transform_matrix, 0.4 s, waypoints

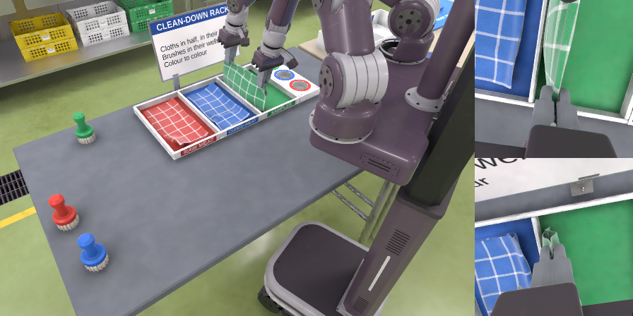R 617 -148 112, 19 -1 -98, -31 -95 -5, 2. L 433 -91 113, 19 -2 -98, -31 -95 -4, 7. Base. Camera -107 786 758, 42 -58 -70, -80 -60 1
right matrix: 0.932 -0.308 0.193 0.617 -0.311 -0.950 -0.013 -0.148 0.187 -0.048 -0.981 0.112; gripper: 0.002
left matrix: 0.931 -0.308 0.194 0.433 -0.311 -0.950 -0.017 -0.091 0.189 -0.045 -0.981 0.113; gripper: 0.007
base: 0.000 0.000 0.000

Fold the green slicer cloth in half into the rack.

right matrix: 0.926 -0.305 0.222 0.609 -0.325 -0.944 0.060 -0.175 0.192 -0.128 -0.973 0.097; gripper: 0.004
left matrix: 0.927 -0.305 0.217 0.424 -0.324 -0.945 0.055 -0.117 0.189 -0.121 -0.975 0.097; gripper: 0.005
